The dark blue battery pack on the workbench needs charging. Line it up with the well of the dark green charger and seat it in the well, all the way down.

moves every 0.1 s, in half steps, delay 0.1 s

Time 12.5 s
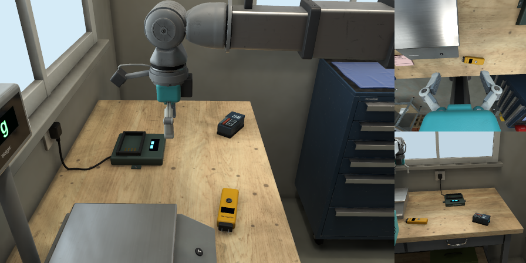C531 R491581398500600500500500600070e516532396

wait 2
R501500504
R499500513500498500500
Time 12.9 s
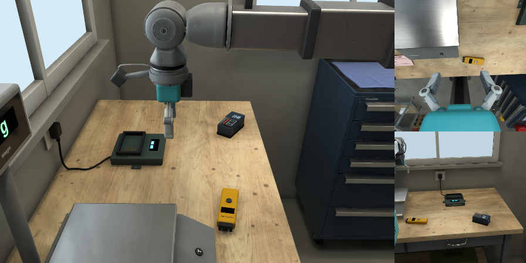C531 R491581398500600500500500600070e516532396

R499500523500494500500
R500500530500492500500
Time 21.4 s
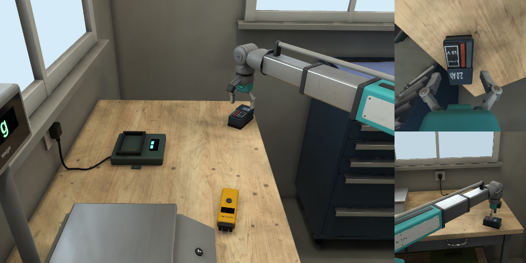C531 R547639539500600500417500556070e562590519

R500532500e502532499
R500544500e502542499
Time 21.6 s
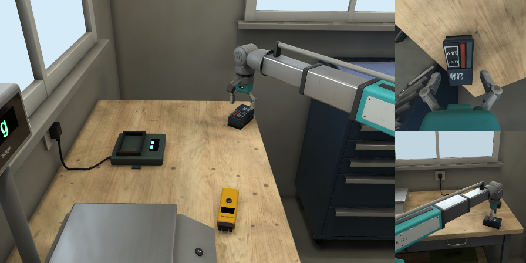C531 R547640539500600500417500556070e562591519

R500544500e502544499
R500534500e500536500
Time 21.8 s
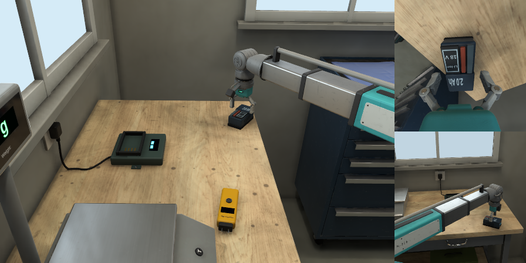C531 R547644539500600500417500556070e562595519

R500518500e500518500
hold
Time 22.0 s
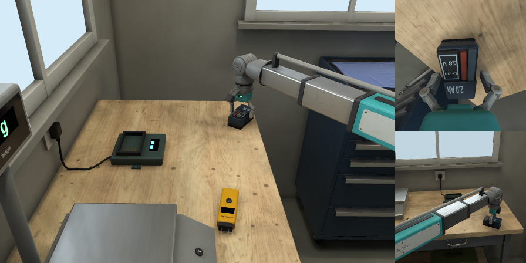C531 R547649539500600500417500556070e562600519

hold
R500498500500500500460
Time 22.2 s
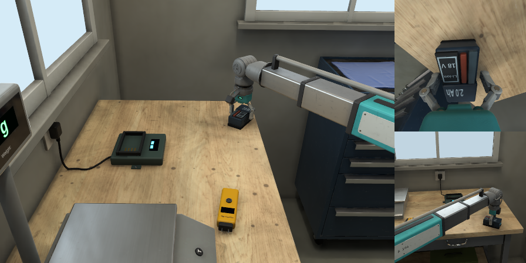C531 R547649539500600500417500556070e562600519

R500500500500500500460
R500500500500500500460
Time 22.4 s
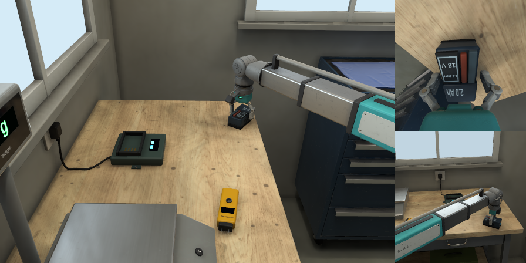C531 R547649539500600500417500556070e562600519

R500500500500500500460
R500500500500500500460
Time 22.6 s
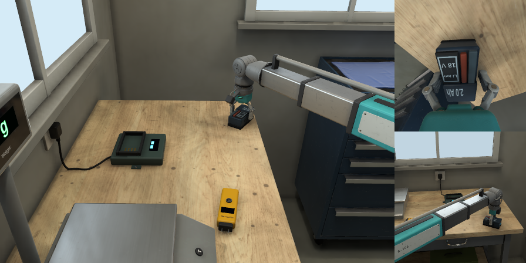C531 R547649539500600500417500556061e562600519

R500500500500500500490
R500500500500500500490
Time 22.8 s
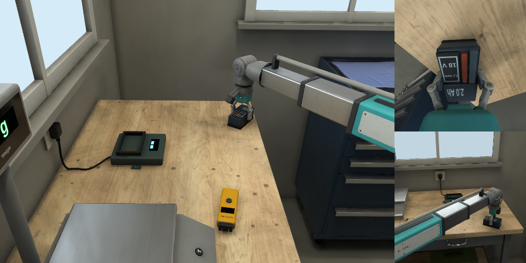C531 R547649539500600500417500556055e562600519

R500500500500500500490
hold
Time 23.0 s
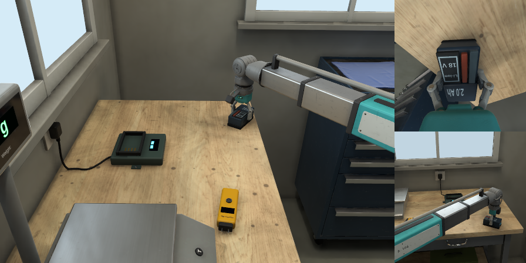C531 R547649539500600500417500556055e562600519

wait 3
R500498500
R500486500e502486499
R500468500e502468499
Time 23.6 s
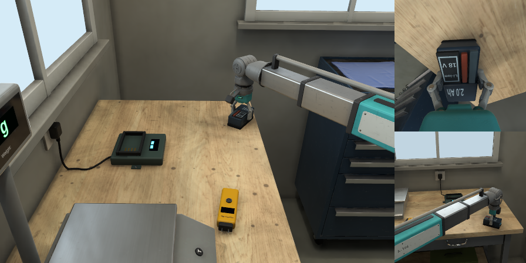C531 R547648539500600500417500556055e562599519

R502452499e502458499
R500444500e502454499
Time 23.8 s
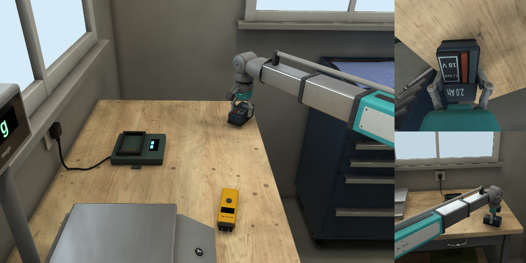C531 R547645539500600500417500556055e562597519

R500442500e502454499
R500446500e502456499
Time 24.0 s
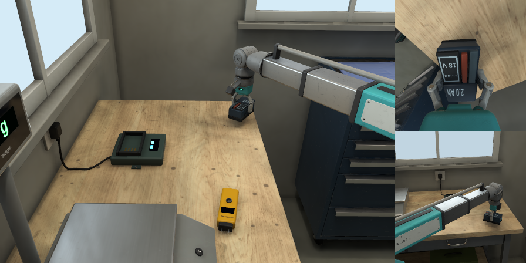C531 R547640539500600500417500556055e562592519

R500458500e502462499
R500476500
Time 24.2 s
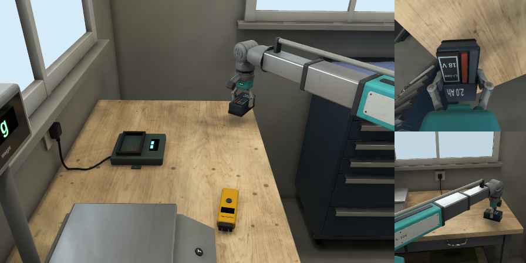C531 R547635539500600500417500556055e562587519

hold
hold
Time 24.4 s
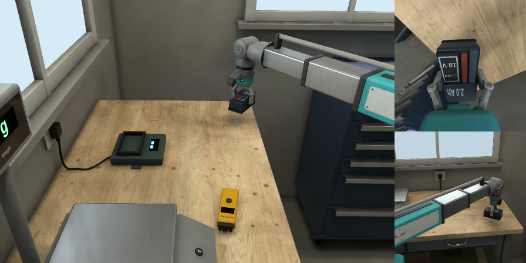C531 R547633539500600500417500556055e562584519

hold
R502500499
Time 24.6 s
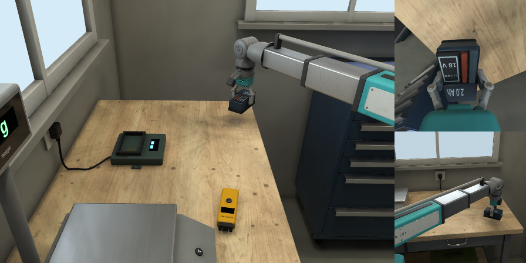C531 R547633539500600500417500556055e562584519

hold
R500500500
R497500500500502500500
R493500498500504500500
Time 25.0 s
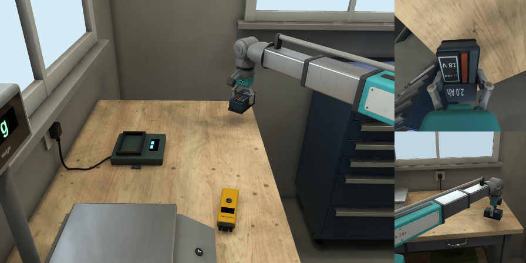C531 R547633539500600500417500556055e562584519

R490500497500508500500
R485500496501510502500
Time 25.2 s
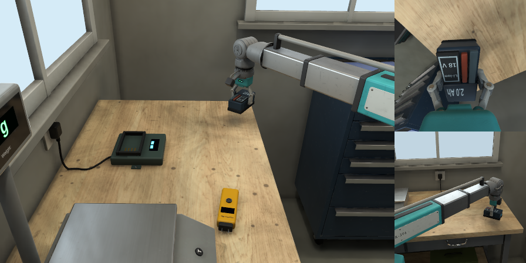C531 R546633538500600500418500558055e561584519

R482500496501514502500
R478500494500516500500
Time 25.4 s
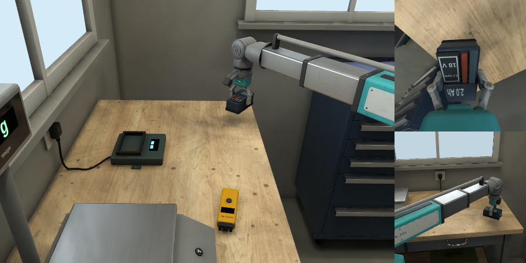C531 R544633538499600500421499561055e560584518

R475500493500518500500
R474500492500520500500
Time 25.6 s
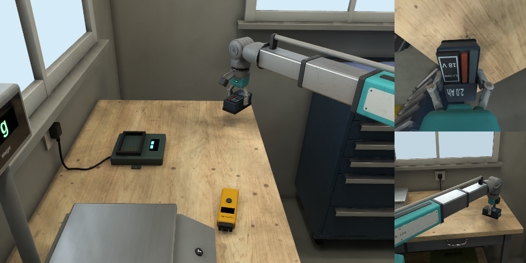C531 R542633537500600500425500566055e558584518

R471500491500522500500
R466500491500524500500
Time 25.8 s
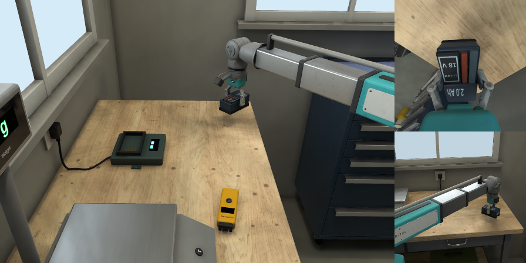C531 R538633536500600500432500573055e554584517

R463500490500528500500
R462500488500530500500
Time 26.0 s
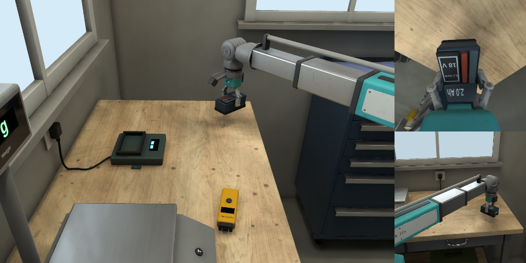C531 R535633535500600500438500578055e552584516

R459500485500530500500
R455500483500532500500
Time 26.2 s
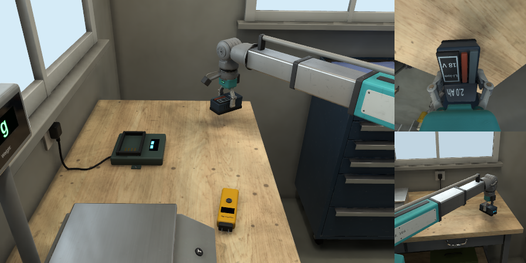C531 R531633534500600500447500585055e548584516

R454500484500534500500
R453498483500536500500
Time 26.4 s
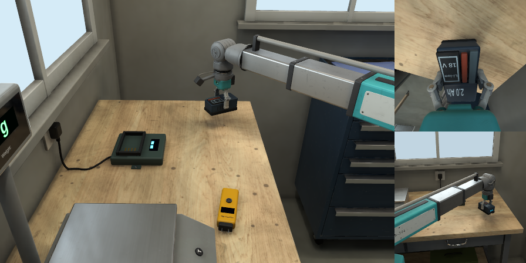C531 R526633532500600500458500591055e544584514

R449498481500538500500
R447498479500540500500
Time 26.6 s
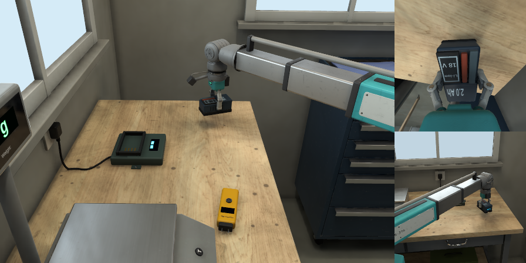C531 R520633530500600500471500596055e539584513

R446500478498540501500
R448500476498540501500
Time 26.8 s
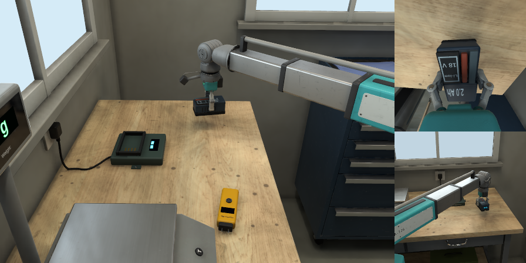C531 R515633528500600500486500599055e534584511

R444498474500542500500
R443498473500542500500
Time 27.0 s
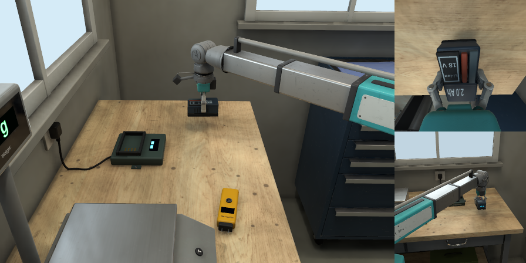C531 R509633525500600500501500600055e529584509

R444498472500542500500
R443500470500542500500
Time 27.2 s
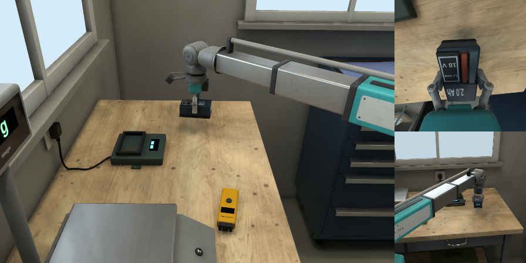C531 R503633522500600500517500599055e523584506

R445500469501544502500
R443500467501544502500
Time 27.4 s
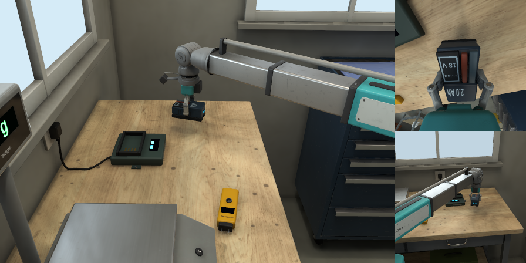C531 R496633519500600500532500595055e517584504

R446500468500542500500
R445498466500542500500
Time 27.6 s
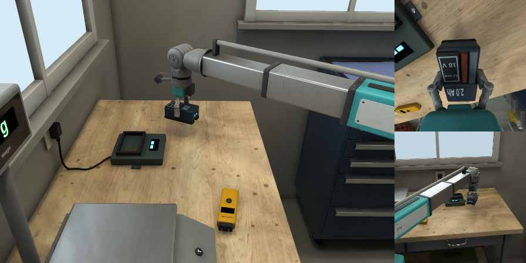C531 R491633515500600501547499588055e512584501

R445498466498542501500
R447498465498540501500
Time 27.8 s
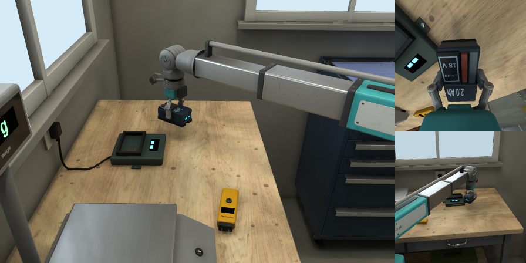C531 R485633511500600501561499579055e506584497

R451498467500540500500
R452498466500540500500
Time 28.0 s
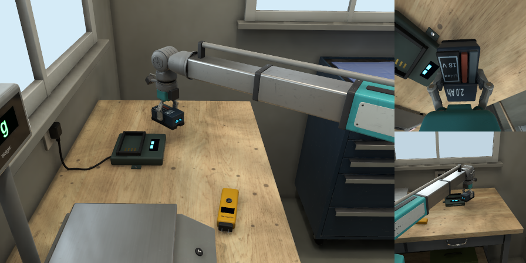C531 R479633508500600500572500569055e501584495

R455498466500536500500
R455498466500536500500
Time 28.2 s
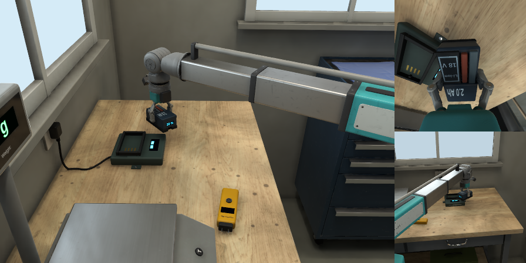C531 R474633504500600500581500558055e496584491

R458498466500534500500
R461498467498532501500
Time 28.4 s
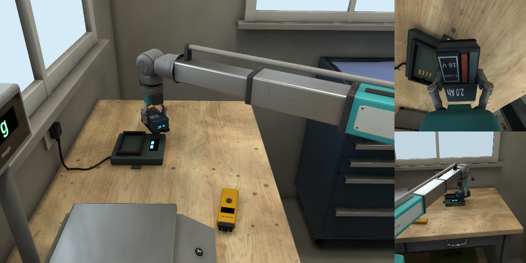C531 R468633499501600500590499544055e490584486

R463498467500530500500
R466498471500528500500
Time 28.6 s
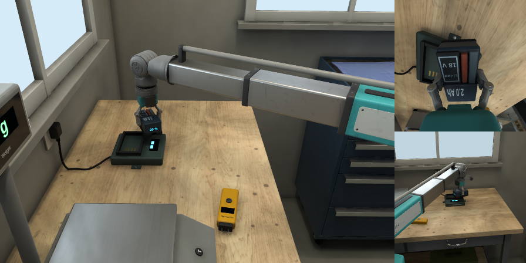C531 R465633496500600500593500536055e488584485

R467498472500526500500
R471498474501524502500
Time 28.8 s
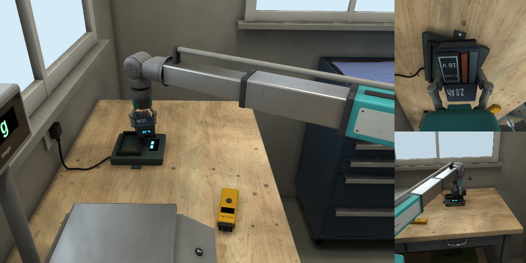C531 R461633493501600500597499526055e484584482

R475498476501522502500
R477498479498520501500
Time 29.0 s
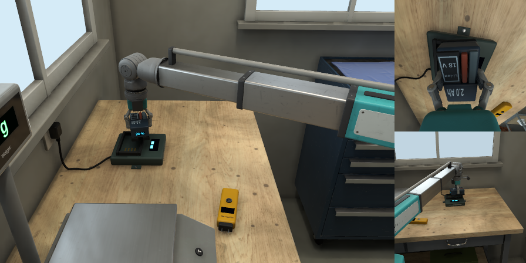C531 R458633491500600501598500517055e481584479

R480498483498518501500
R484498485500514500500
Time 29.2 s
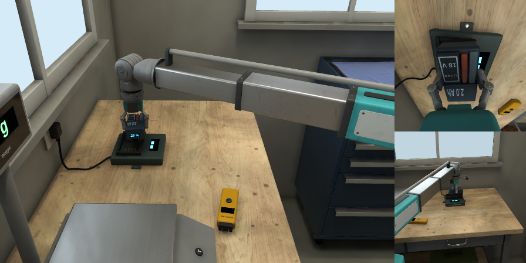C531 R456633488500600500599500510055e479584477

R488498487500512500500
R489498488500510500500
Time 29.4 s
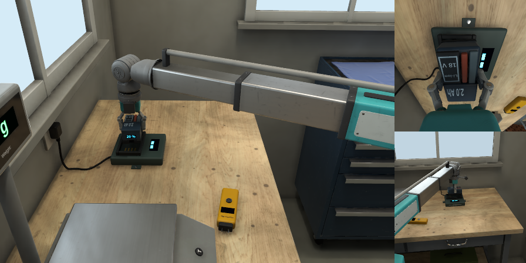C531 R454633486500600500600500504055e476584475

R493498490500506500500
R496498495500504500500
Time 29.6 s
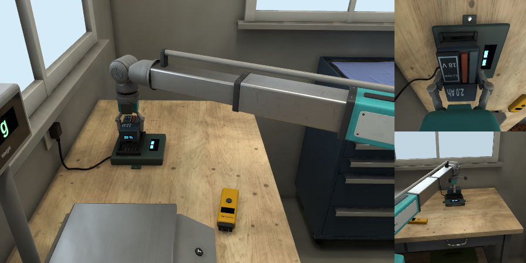C531 R453633486500600500600500501055e476584475

R499498498
hold
